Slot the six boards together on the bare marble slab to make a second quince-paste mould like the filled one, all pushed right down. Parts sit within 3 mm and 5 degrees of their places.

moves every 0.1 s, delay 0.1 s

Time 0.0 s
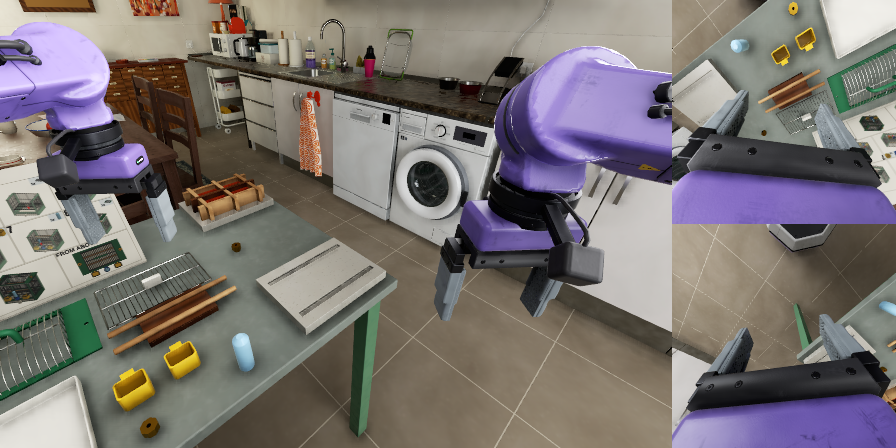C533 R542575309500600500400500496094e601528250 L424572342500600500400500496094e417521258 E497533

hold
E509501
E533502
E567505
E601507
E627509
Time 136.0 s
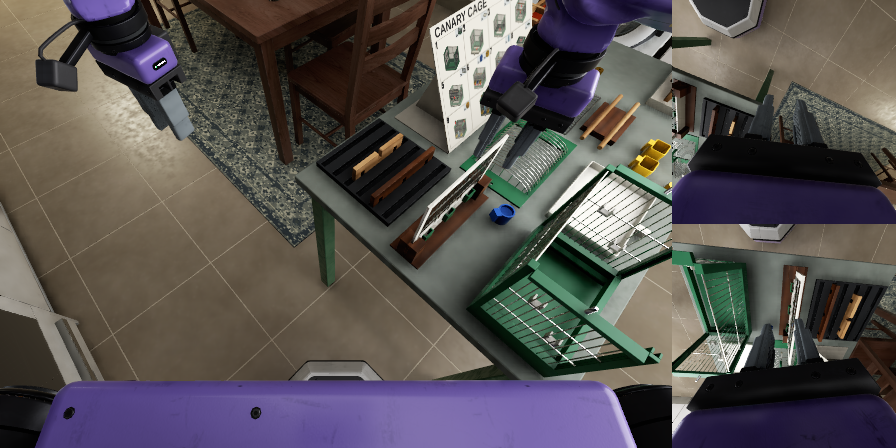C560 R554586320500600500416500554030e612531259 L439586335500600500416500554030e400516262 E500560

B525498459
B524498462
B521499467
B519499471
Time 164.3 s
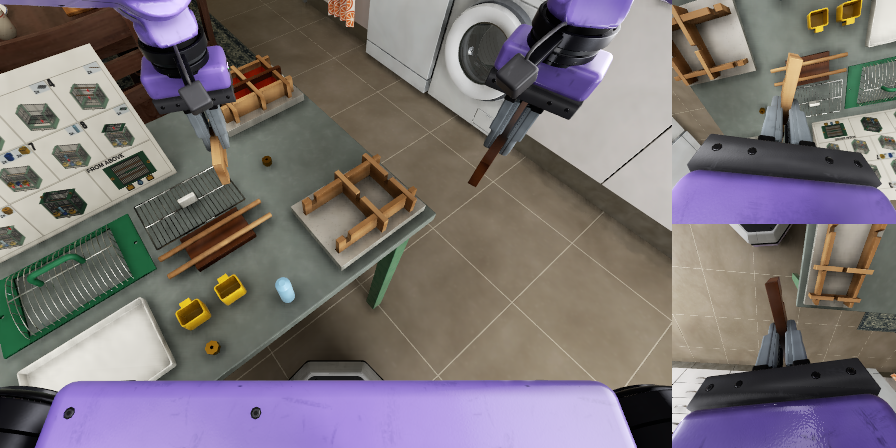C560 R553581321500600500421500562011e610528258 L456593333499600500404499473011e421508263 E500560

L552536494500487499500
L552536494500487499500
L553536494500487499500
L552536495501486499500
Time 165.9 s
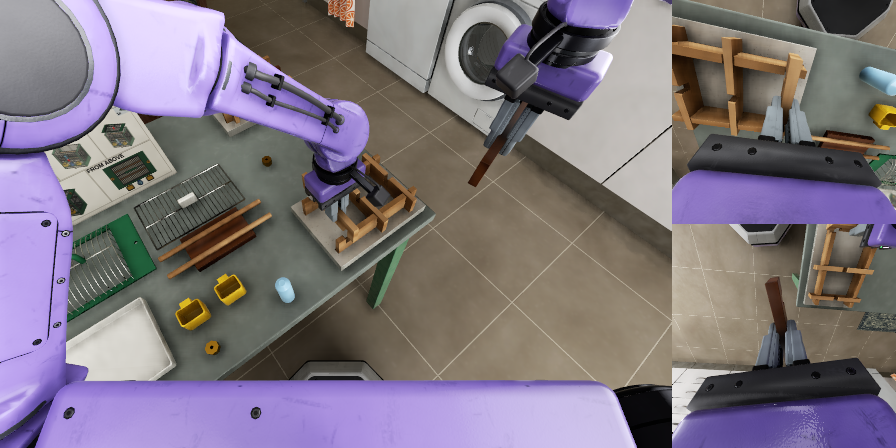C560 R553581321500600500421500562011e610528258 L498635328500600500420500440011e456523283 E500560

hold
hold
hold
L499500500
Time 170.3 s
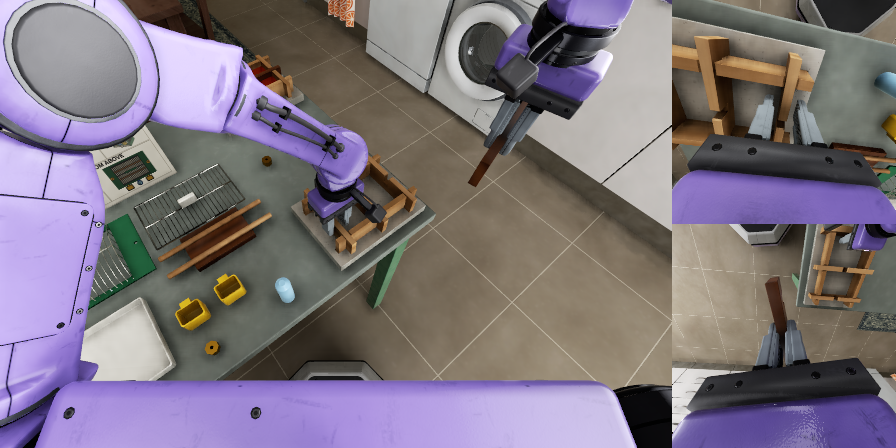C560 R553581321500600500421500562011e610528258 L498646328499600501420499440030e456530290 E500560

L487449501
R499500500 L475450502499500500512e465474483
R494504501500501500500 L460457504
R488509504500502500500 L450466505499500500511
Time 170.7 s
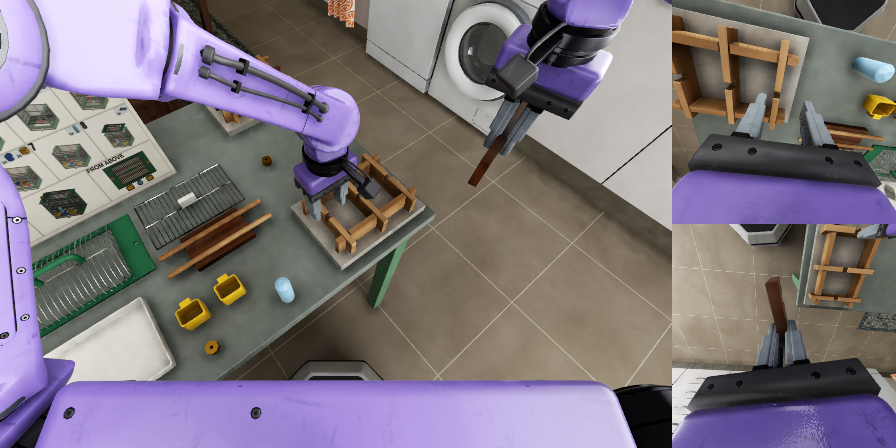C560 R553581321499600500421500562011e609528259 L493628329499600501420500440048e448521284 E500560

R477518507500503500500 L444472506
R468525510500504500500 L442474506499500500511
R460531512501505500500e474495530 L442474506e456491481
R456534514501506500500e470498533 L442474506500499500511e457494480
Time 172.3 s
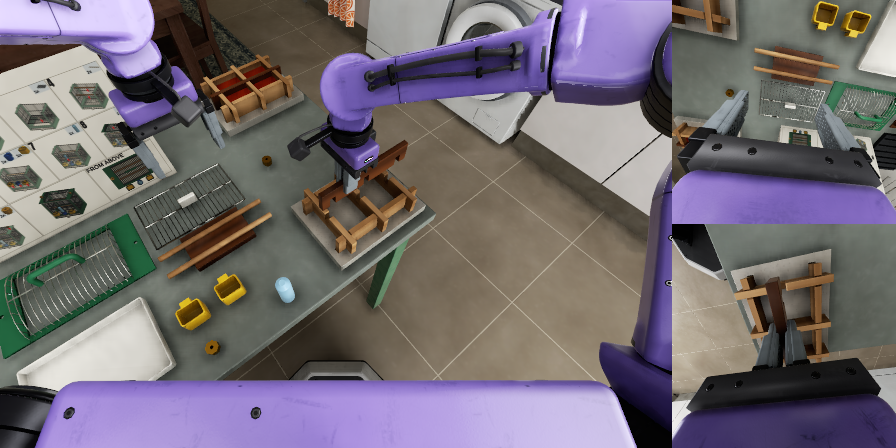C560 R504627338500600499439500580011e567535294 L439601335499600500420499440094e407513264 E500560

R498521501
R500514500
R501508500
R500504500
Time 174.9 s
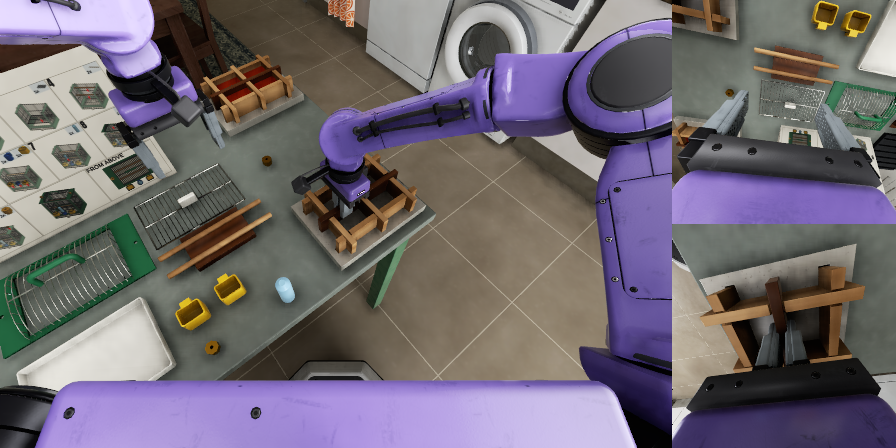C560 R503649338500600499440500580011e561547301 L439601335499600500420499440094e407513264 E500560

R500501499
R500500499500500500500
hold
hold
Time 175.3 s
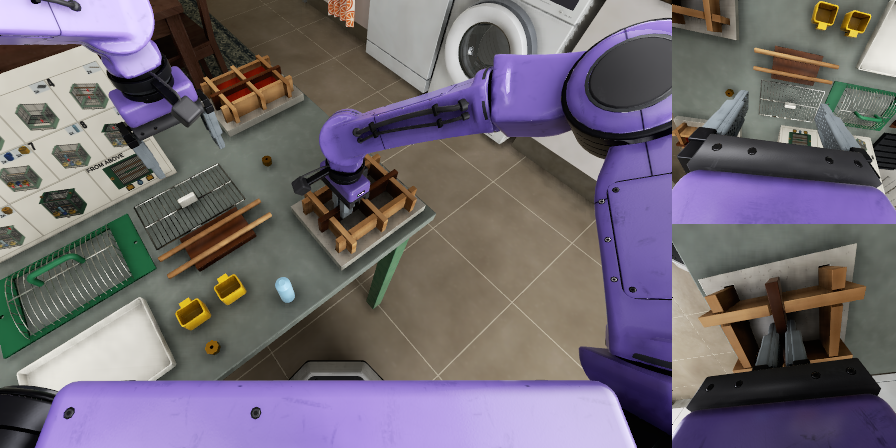C560 R503649338500600500440500580011e561546301 L439601335499600500420499440094e407513264 E500560

hold
R500501500500500500519
hold
hold
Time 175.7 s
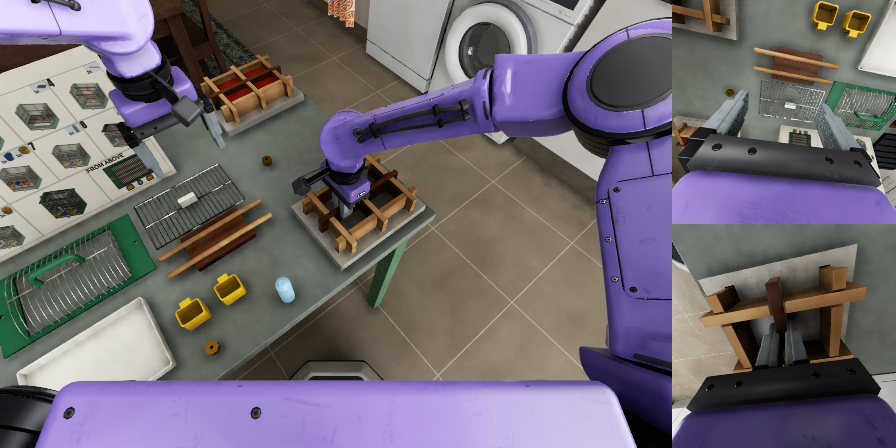C560 R503649338500600500440500580011e561546301 L439601335499600500420499440094e407513265 E500560

hold
R500495500
R500488499
R501475500e508488495
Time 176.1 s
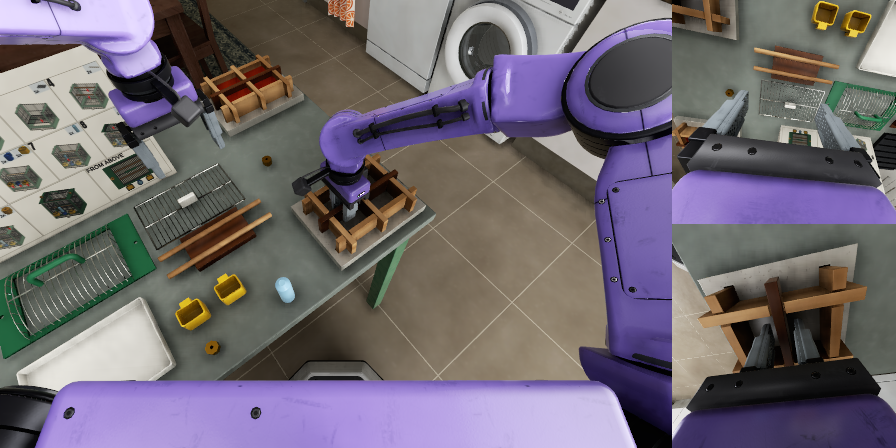C560 R503649338500600500440500580030e561546301 L439601335499600500420499440094e407513264 E500560

R502461499e512481491
R511453497500500500518e520476487
R525452493
R541459489499500500530
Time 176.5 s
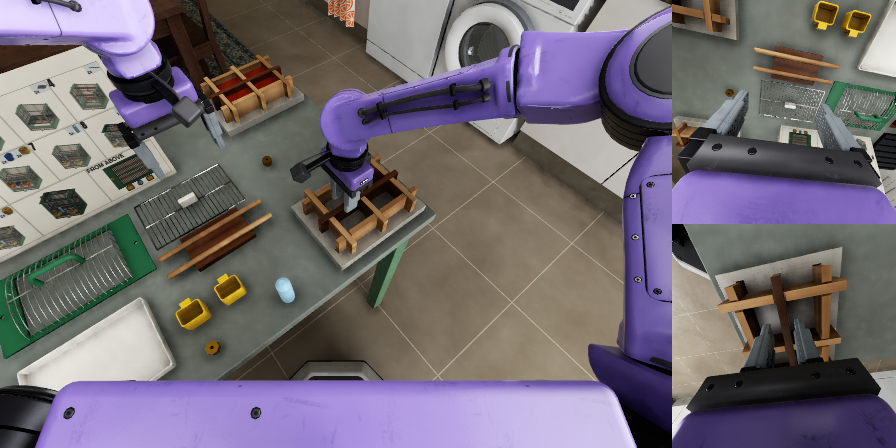C560 R504637337499600500440499580039e565540297 L439601335499600500420499440094e407513265 E500560

R551466486e548478474
R554472485499500500519e550484472
R553475486e548489471
R545479488499500499506e539492473
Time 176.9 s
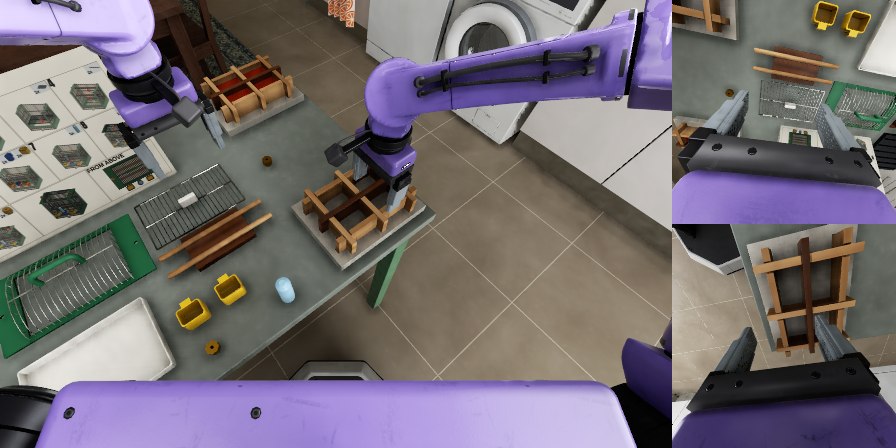C560 R520623333499600500440499580088e582532288 L439601335499600500420499440094e407513265 E500560

R534485491e528496479
R521491494
hold
hold
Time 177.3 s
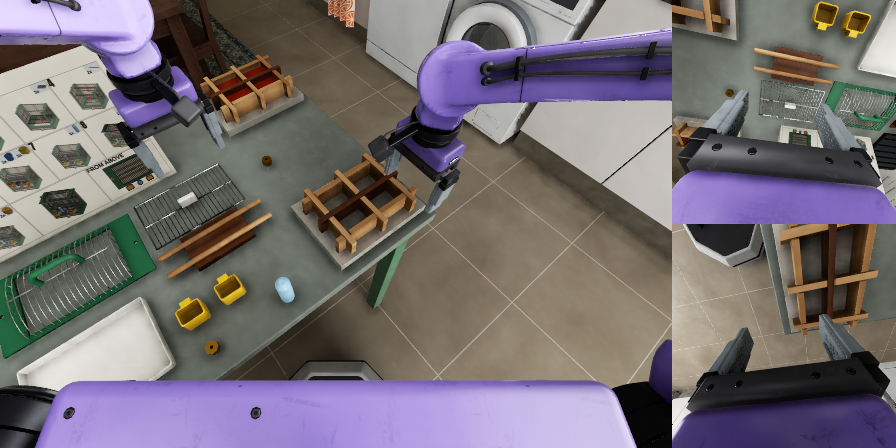C560 R533617329499600500440499580094e593529280 L439601335499600500420499440094e407513265 E500560

hold
hold
hold
hold
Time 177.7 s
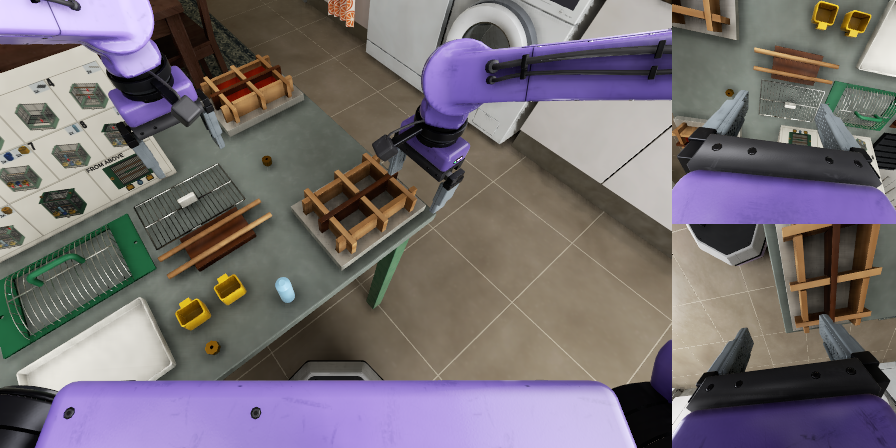C560 R534617329499600499440500580094e594529279 L439601335499600500420499440094e407513264 E500560

hold
hold
hold
hold
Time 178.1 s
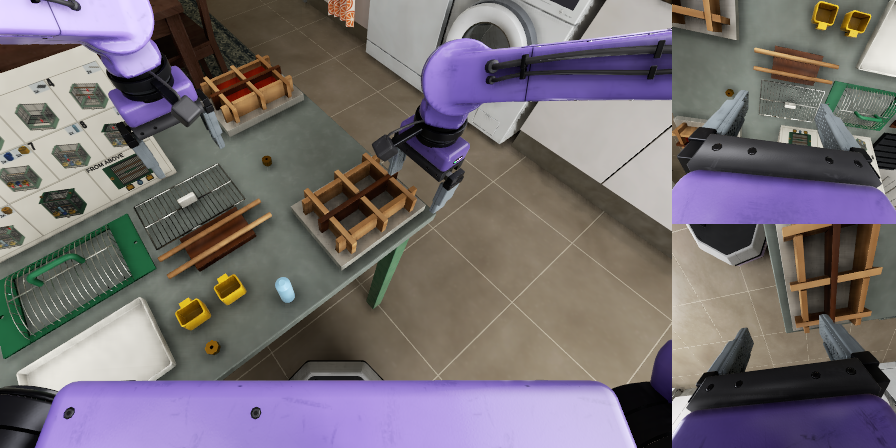C560 R534617329499600499440500580094e593529279 L439601335499600500420499440094e407513264 E500560

hold
hold
hold
hold
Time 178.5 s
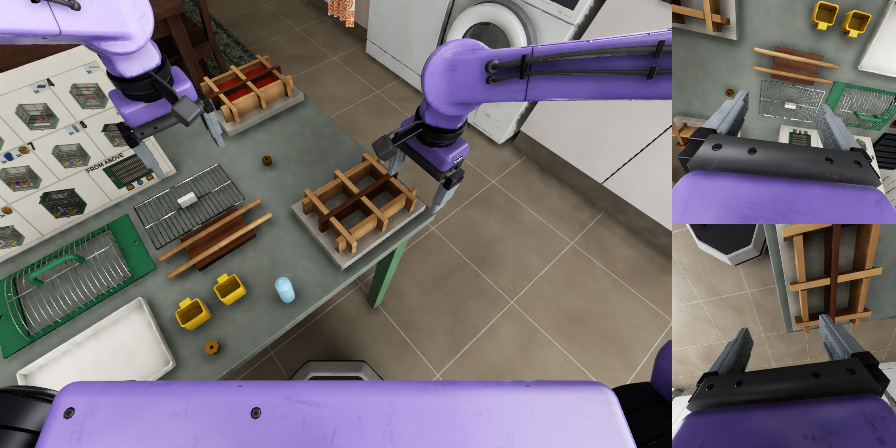C560 R534617329499600499440500580094e593529279 L439601335499600500420499440094e407513265 E500560

done
